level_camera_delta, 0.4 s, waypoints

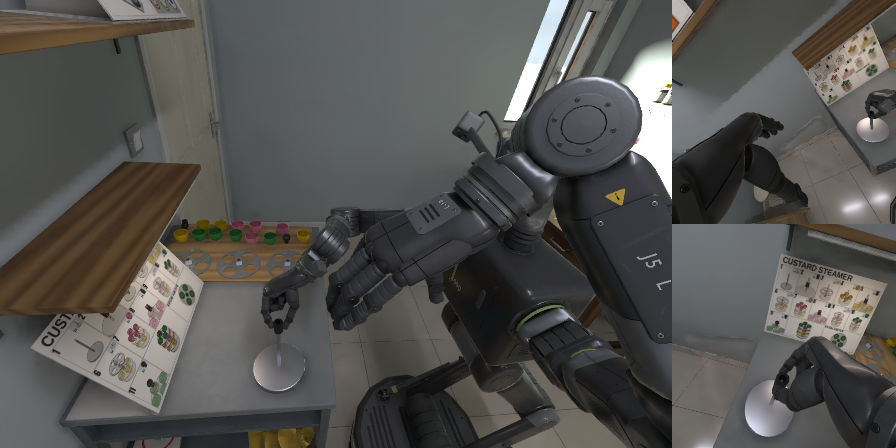R -82 599 459, -1 91 -40, -100 0 3, 7, tips 15 31 124, 15 62 125, 6 45 63, -10 42 56, -22 42 51. L 81 255 238, 0 100 0, 99 0 16, 96, tips 15 12 123, 21 -106 124, 4 -106 125, -13 -107 122, -28 -104 102. Base. Camera 783, 5 56 83, 100 -9 0

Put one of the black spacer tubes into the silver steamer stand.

R500593500500500500493t501509498i502490497m500500500r500500500l500500500 L500500500500500500500
